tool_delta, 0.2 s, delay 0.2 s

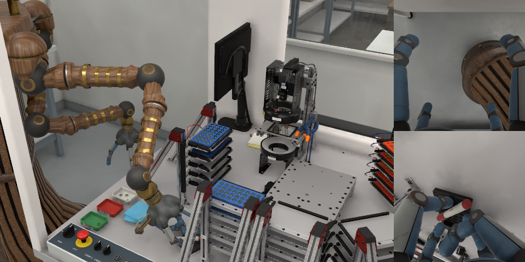R -56 1123 1227, 50 87 -3, 6 0 100, 34, tips 0 -31 176, -26 0 114, 0 23 176, -60 0 179. L -342 1264 1940, 0 100 0, 23 0 -97, 195, tips 0 110 179, 110 0 179, 0 -110 179, -110 0 179. Camera 1950, 0 49 87, 100 1 0

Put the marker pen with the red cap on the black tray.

R500500499500500500512t500495503i507500515m500508501r500500500 L500500500500500500500
